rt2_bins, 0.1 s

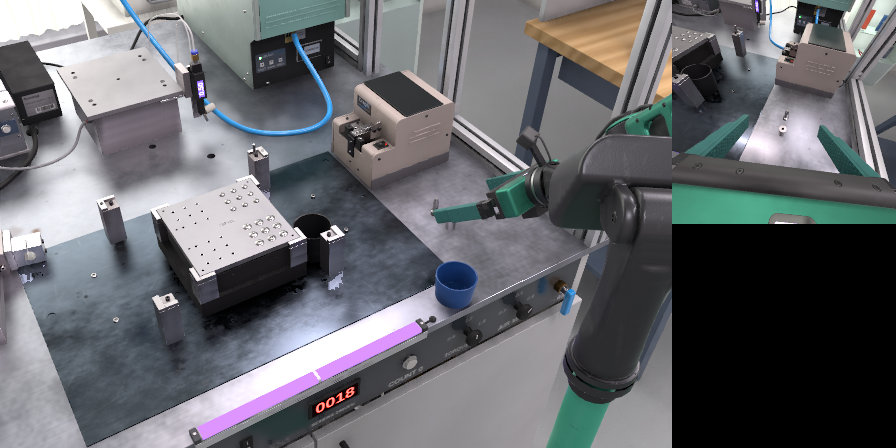R 752 344 84, 45 62 -64, 81 -59 0, 128. Camera -258 352 878, 74 17 -66, 23 -97 1

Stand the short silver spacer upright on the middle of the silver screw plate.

0 129 129 126 128 128 128 80
